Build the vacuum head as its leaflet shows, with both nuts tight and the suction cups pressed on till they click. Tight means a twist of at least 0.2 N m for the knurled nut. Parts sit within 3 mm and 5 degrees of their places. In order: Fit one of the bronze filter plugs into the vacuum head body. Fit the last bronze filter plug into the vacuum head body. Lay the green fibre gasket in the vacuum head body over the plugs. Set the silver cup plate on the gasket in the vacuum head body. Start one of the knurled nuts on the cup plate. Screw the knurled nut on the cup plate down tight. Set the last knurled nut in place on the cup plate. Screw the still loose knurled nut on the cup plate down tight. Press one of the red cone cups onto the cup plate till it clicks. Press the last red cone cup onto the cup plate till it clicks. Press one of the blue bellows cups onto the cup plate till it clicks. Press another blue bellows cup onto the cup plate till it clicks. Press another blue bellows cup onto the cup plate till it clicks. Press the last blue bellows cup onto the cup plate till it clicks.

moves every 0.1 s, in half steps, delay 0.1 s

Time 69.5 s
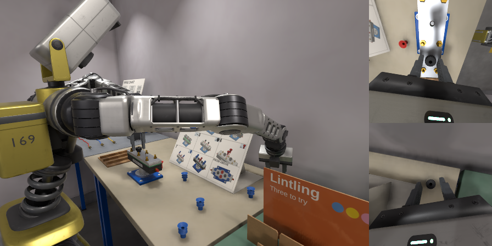C511 R585594443525586544587500451044e523522372 L444574475501600500415501447034e386498513

L500500500500382500500
L500500500500382500500
L500500500498382501500e500488497
L500500500500382500500
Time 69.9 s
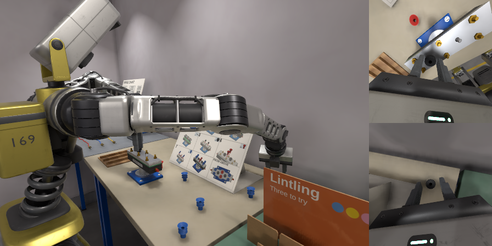C511 R585594443525586544587500451044e523522372 L444574475500600500488500401034e386496513

L500500500500380500500
L500500500500382500500e502488496
L501500502500382500500
L500500500500382500500e503484493
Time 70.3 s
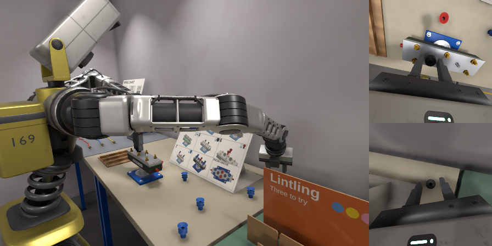C511 R585594443525587544587500451044e523522372 L444574475500600500570500429034e387494512

L500500500499382498500
L500500500500382500500
L500500500500398500466e504484492
L500500500500480500500
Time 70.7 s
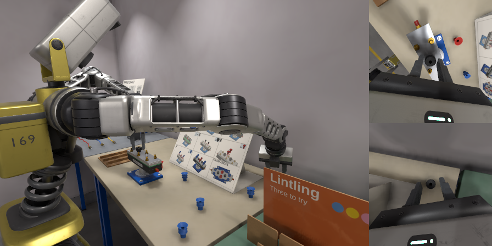C511 R585594443525586544587500451044e523522372 L444574475500600500600500509034e387491510

L502500499500570500500
L500500500500612500500e497514507
L500500500500618500500
L500500500500618500500
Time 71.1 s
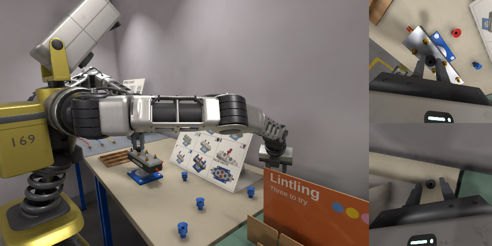C511 R585594443525587544587500451044e523522372 L444574475500600500592500461026e387491511

L500500500500618500500e496512505
L500500500500620500500
L500500500500620500500e498510504
L500500500500618500500
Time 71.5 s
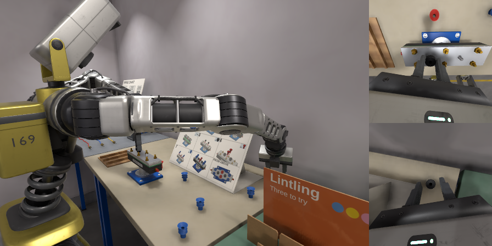C511 R585594443525587544587500451044e523522372 L444574475500600500527500404026e387495512

L500500500500618500500
L500500500500618500500e500510503
L500500500500618500500
L500500500500618500500
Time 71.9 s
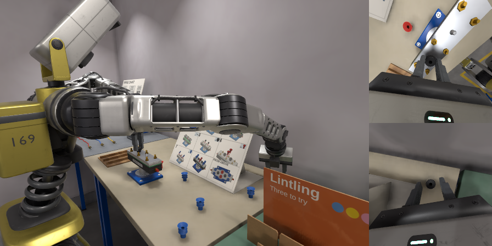C511 R585594443525586544587500451044e523522372 L444574475500600500442500419026e386497513

L500500500500618500500e498506501
L500500500500618500500
L500500500500618500500
L500500500500618500500e501508502
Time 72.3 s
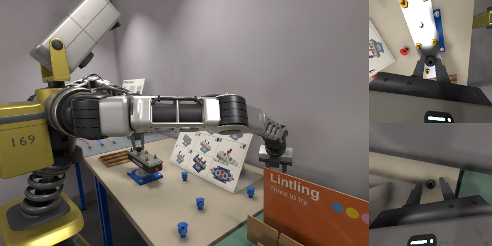C511 R585594443525586544587500451044e523522372 L444574475500600500400500495026e386499513

L500500500500618500500
L500500500500620500500e500502500
L500500500500620500500
L500500500500618500500
